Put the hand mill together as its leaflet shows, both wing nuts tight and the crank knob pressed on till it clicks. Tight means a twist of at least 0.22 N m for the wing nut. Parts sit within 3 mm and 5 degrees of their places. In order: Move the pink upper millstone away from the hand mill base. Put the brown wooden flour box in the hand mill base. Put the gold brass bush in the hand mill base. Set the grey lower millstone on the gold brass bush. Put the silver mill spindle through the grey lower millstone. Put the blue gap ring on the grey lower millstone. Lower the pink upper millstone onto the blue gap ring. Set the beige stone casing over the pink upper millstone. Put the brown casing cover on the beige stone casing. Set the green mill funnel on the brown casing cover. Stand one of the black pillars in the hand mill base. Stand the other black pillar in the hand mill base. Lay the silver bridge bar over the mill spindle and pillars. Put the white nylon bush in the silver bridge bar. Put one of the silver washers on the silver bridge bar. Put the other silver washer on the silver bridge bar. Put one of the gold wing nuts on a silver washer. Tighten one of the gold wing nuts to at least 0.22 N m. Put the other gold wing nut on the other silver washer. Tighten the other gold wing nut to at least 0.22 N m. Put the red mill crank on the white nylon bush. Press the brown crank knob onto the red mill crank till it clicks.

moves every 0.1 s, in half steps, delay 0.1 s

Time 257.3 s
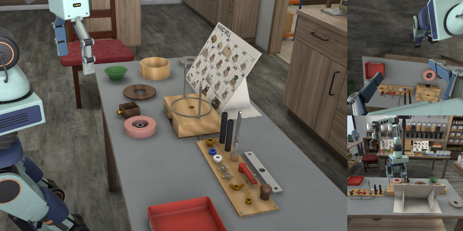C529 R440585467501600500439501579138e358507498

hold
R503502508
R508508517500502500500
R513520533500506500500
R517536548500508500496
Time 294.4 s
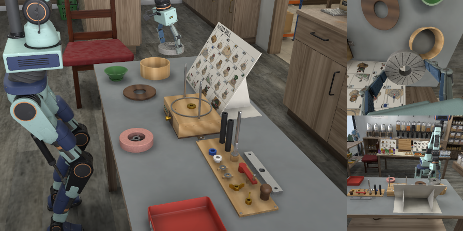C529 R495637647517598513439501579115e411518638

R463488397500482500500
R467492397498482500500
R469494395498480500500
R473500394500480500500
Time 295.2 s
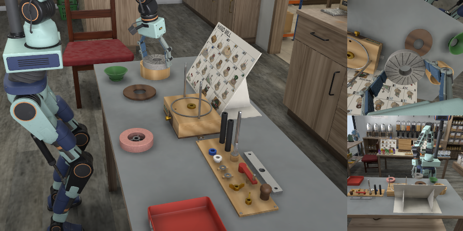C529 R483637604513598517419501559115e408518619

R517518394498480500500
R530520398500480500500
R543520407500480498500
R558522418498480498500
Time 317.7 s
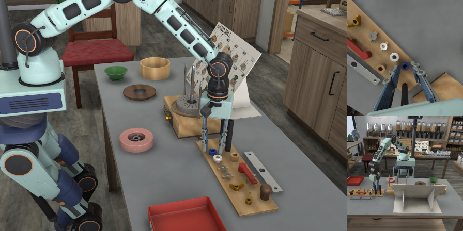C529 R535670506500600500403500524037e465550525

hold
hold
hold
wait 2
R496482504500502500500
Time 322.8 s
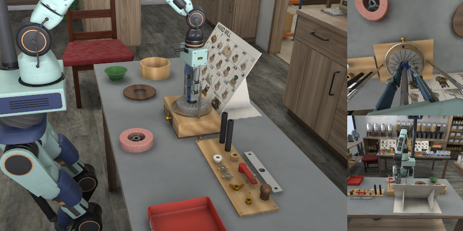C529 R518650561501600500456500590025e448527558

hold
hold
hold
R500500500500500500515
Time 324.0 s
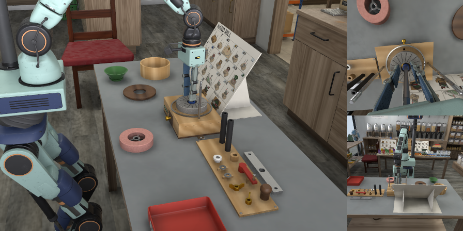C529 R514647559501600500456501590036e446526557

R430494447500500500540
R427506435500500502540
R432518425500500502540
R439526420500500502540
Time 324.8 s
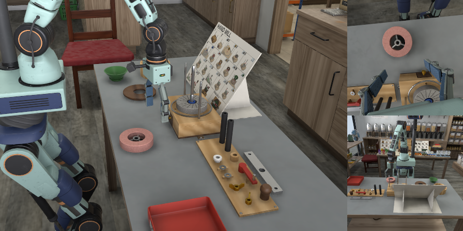C529 R482655529501600500456500590131e433515542

R429538457
R442536466
R463534478
R483530490
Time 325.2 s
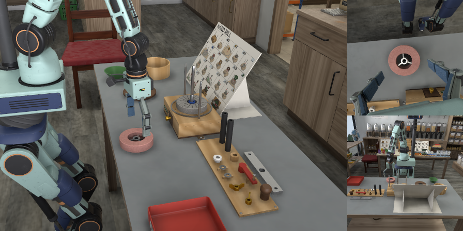C529 R470662522501600500456500590133e433516538

R494522497
R498510498
R500504500
hold
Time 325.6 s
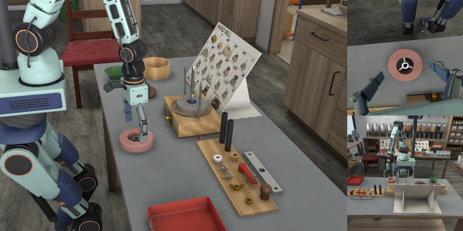C529 R469666521501600500456500590133e436518536

R502500500
hold
R500502500
R500514500
R500526502
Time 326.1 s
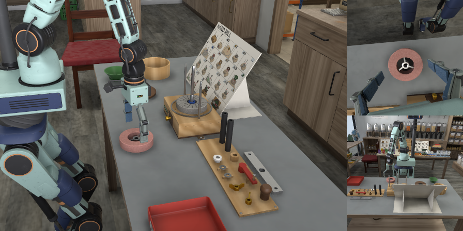C529 R469666521501600500456500590133e436518536

R500530502
R500526500
R500516500
hold
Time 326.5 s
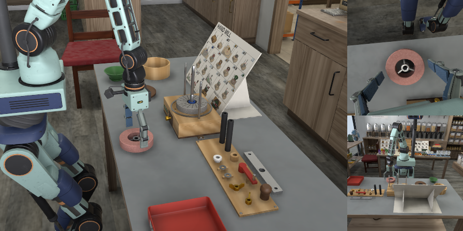C529 R469672521500600500456500590133e441521534

hold
R500500500500500500460
R500500500500500500460
R500500500500500500460
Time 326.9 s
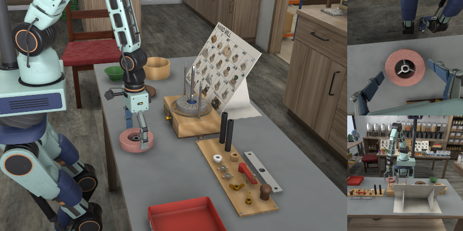C529 R470673521501600500457500590131e442522534

R498500500500500500460
R500500498498500500460
R500500498498500500490
R500500498500500500490
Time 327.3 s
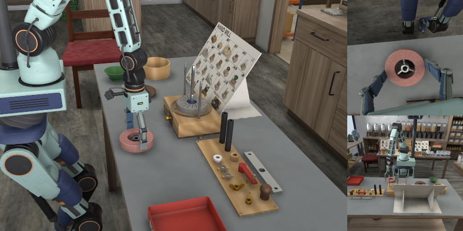C529 R470673521500600500456501590115e442522534

R500500498500500500490
hold
hold
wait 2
R502480504
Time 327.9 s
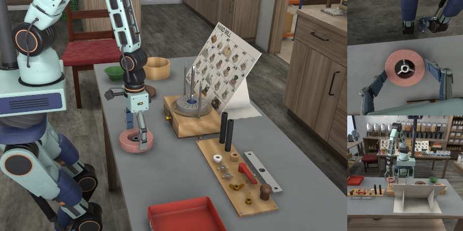C529 R469673521500600500456500590115e442522534

R507458507500502500500
R516432518500508500500
R523414528500514500500e441462550
R530404535498518500500e433462551
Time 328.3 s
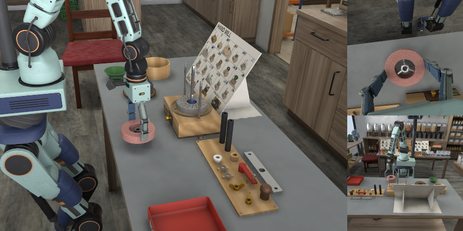C529 R472663524500600500460500592115e436517538

R531400543500520498500
R531406543500522498500
R535406547500522500500
R541408548500522500500
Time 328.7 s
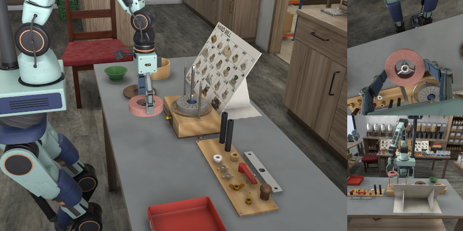C529 R478642533501600499475501597115e421510546

R547408549500524500500
R551416549502524500500
R558422550502522500500
R566428551502522498500
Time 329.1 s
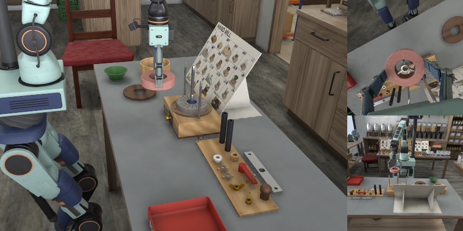C529 R488623543500600499493501600115e415508549

R572436551500522498500
R578450552500520498500
R580466550500516500500
R575482542502514498500
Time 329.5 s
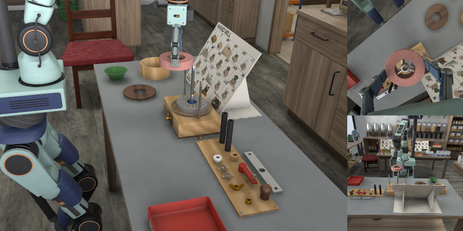C529 R504611555500600499509501600115e421510553

R562496534502510498500
R540508520500506498500
R523516510
R510514503
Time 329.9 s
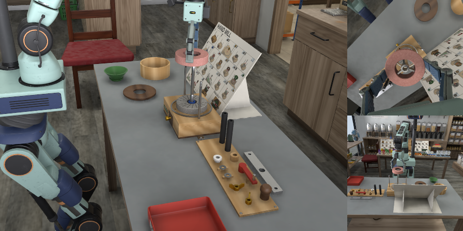C529 R516612561499600499516501599115e433516557

R502506500
hold
R500498500
R500496500
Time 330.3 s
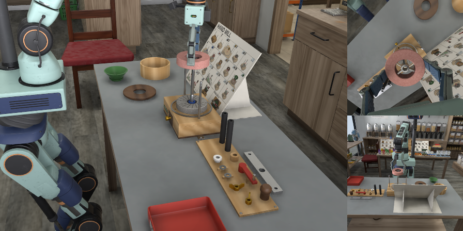C529 R516614561500600499516501599115e434517558

hold
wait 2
R500498500
R502502500
R502504500
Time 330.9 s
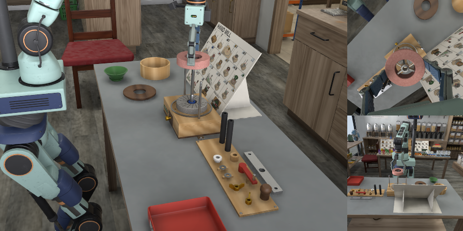C529 R517614561500600499516501599115e434517558

R502502500
R500500500
R500500500
R500500500
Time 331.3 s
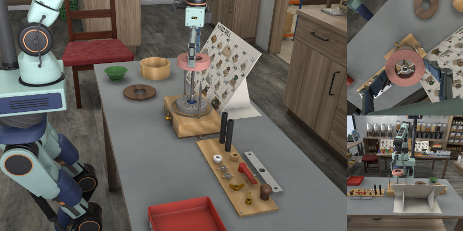C529 R517615561500600499516501599115e435518558

R500500500
R498500498
R498502500
hold
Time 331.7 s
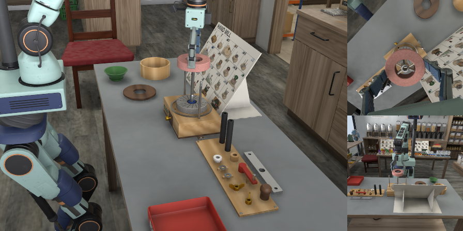C529 R517616561500600499516501599115e435518558

R500500500
hold
hold
hold
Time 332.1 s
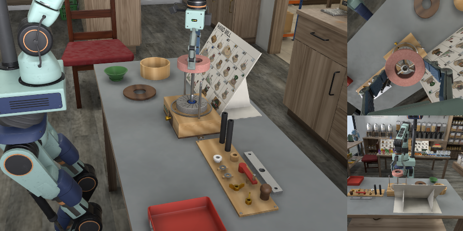C529 R517617561500600499516501599115e436518558

R500520500
R500546500
R500572500
R500580500
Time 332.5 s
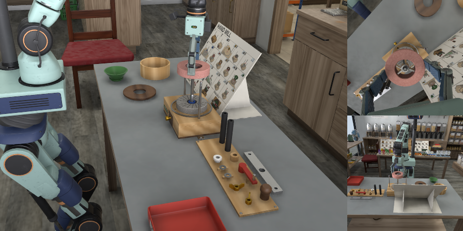C529 R517625561500600499516501599115e437520559

R500574500
R500562500
R498544500
R496528500
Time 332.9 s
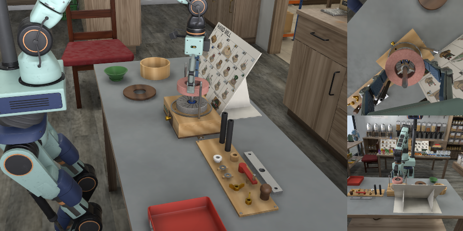C529 R517641561500600499516501599115e444524560

R498510500
hold
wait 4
R500498500
R500500500
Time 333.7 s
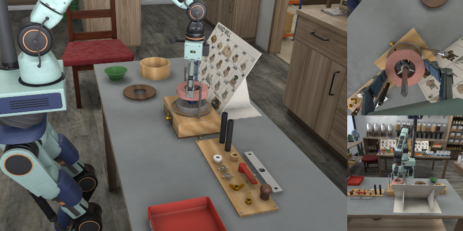C529 R517643561500600499516501599115e445526561

R500500500
R500500500
R500500500
R500500500
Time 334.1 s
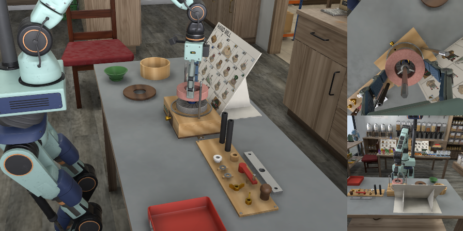C529 R517644561500600499516501599115e446526561

R498500500
R498502500
R498504498
R500506498
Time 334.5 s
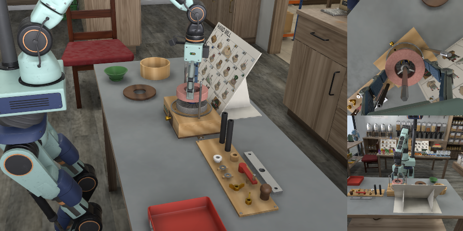C529 R517645561500600499516501599115e446526561

R500508500
R500508500
R500506500
R500506500
